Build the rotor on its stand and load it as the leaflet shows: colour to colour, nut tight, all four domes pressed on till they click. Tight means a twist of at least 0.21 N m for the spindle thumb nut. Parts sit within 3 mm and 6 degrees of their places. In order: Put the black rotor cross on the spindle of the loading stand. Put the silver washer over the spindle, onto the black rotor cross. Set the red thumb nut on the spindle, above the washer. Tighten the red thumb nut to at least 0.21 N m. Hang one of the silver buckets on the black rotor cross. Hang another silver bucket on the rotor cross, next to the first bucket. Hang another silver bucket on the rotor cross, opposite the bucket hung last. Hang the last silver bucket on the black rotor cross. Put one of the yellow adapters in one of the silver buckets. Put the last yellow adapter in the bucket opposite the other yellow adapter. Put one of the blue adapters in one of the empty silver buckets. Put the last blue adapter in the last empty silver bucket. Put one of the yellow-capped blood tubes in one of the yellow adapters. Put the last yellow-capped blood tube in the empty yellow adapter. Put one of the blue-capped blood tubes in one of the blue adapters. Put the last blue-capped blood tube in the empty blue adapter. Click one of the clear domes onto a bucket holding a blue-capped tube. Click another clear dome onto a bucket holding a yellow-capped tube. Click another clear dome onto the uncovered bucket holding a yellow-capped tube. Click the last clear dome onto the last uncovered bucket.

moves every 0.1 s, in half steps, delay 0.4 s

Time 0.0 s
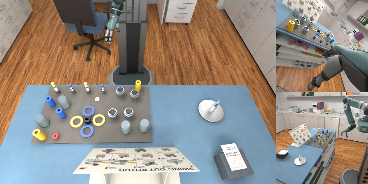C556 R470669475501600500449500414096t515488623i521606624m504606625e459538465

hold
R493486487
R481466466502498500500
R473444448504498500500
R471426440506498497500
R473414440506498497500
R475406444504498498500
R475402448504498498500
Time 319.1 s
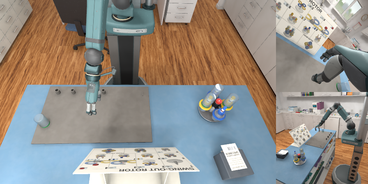C556 R453670347499600497478497403062t515508624i522585625m504585625e471554437

R385516492500518500500
R385516492500518500500
R385516492498516502500
R387518490498514502500
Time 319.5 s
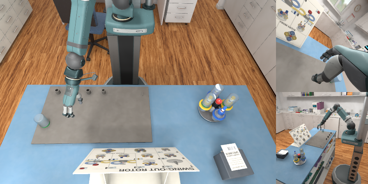C556 R429673345499600497463497407062t515508624i522585625m504585625e460561434

R389518490500514500500
R397522493500514500500
R425528497498510500500
R458528498
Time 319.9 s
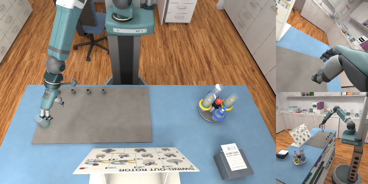C556 R405677343499600497452497413062t515508624i522585625m504585625e449570432

R484516499498502502500
hold
hold
R498516500
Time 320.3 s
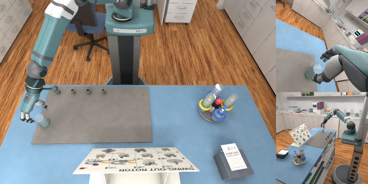C556 R384682342499600498443498418062t515508624i522585625m504585625e440582430

R500532500
R500536500
R500530500
R500518502
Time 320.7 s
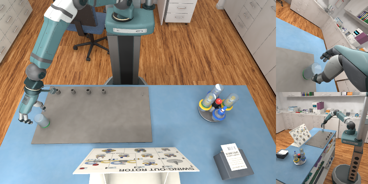C556 R382684342498600497443496418062t515508624i522585625m504585625e439584430

hold
R500500500
hold
Rt500506500i500494500m500494500
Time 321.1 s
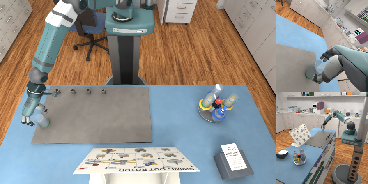C556 R382691342498600497443496418062t515508624i522585625m504585625e438589428

Rt500512500i500488500m500488500
Rt500512500i500488500m500488500
Rt500503500i500499500m500499500
Rt500509499i499497499m500499499
Rt501518496i499491498m500496498
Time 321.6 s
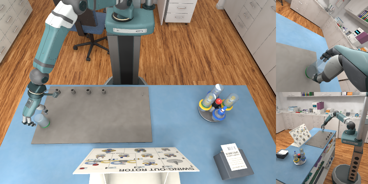C556 R382692342498600497443496418055t515511625i522581626m504581625e438589428

Rt501521495i499487497m501493498
R500498500t501519496
R500494500t501521495i500484497m501490498
R500482500
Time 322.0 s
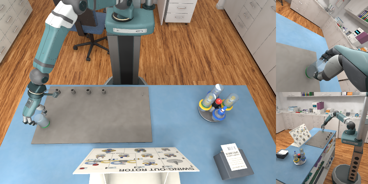C556 R382692342498600497443496418044t515518625i521576625m504577625e438589428

R500468500m500490498
R500460500
R500460500
R500476500
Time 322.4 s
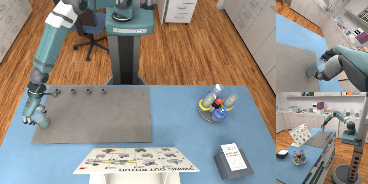C556 R382691342498600497443496418042t515519624i522575625m504576625e438589428

R500492500
hold
hold
R514470501500498500500
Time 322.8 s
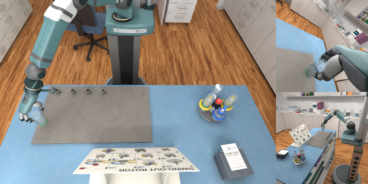C556 R382683342498600497443496418042t515518624i522574625m504575625e439584430

R530444501500496500500
R563442504500492500500
R591454504502488500500
R605466503502486500500
R611478502500484500500
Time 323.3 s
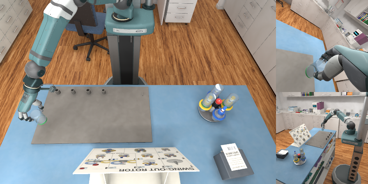C556 R384678341498600497443496418042t515518624i522574625m504575625e440581430

R613486504500484500500
R613490504502482500500
R615490502502482500500
R615490502500482500500
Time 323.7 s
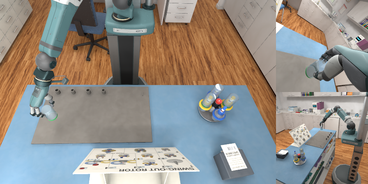C556 R403669342498600497451496413042t515518624i522574625m504575625e449568433

R617490502500482498500
R617490502502482498500
R615490502502480500500
R615490504500480500500
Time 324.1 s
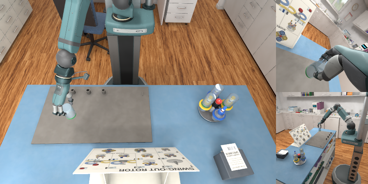C556 R427667343498600496463496407042t515518624i522574625m504575625e459560436

R615488504500480500500
R617490504500480500500
R617490502500478500500
R617490504502478500500
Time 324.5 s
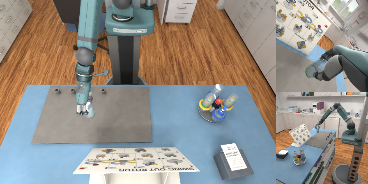C556 R451665344498600496477496403042t515518624i522574625m504575625e469555438

R615488504500480500500
R615490504500480498500
R617490504500478500500
R617490504500478500500
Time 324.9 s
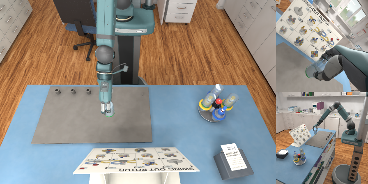C556 R475663344498600496493496400042t515518624i522574625m504575625e478551439

R617490504500478500500
R615490506500480500500
R615490506500480498500
R617488504500480498500
